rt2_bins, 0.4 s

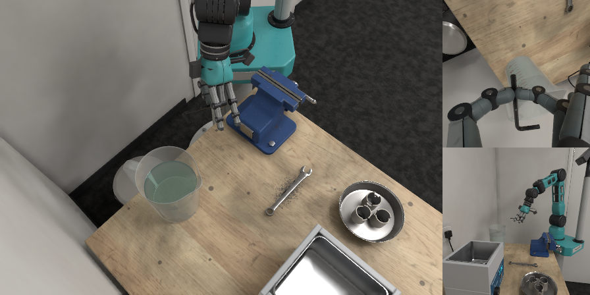R 427 -53 208, 38 -10 -92, 82 50 28, 0, tips 0 -10 107, 19 75 117, 0 5 109, -19 70 120. Camera 880 -23 861, -47 -2 -88, 2 100 -3

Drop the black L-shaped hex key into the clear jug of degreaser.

0 185 84 145 76 86 178 255 128 128 128 128 128 128 128 128 128 128 128 128
